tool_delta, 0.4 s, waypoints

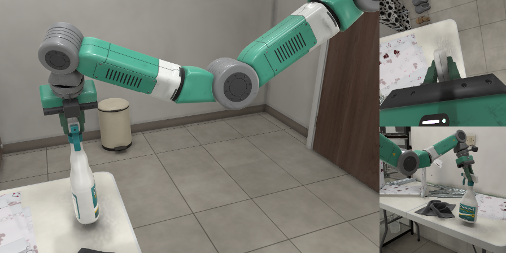R -273 341 756, -15 91 40, 93 -1 37, 24. Base. Camera 1351, 0 41 91, 100 0 0

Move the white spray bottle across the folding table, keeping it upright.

R541502516500500500476 B500500500
